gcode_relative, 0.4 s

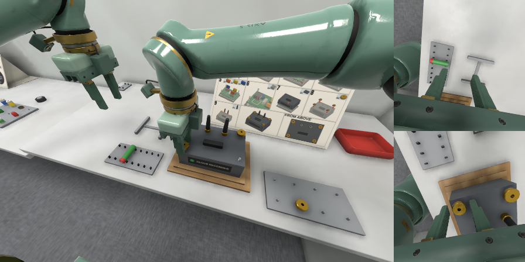R 444 116 915, 1 0 -100, 100 -4 1, 39. L 479 342 992, 0 0 -100, 100 0 0, 45. Base. Camera 235 22 1187, 68 19 -70, 27 -96 0

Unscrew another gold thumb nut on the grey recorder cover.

T1 G91 G1 X-0.5 Y-0.4 Z0.1 A0.0 B0.1 C-26.7 S38.9
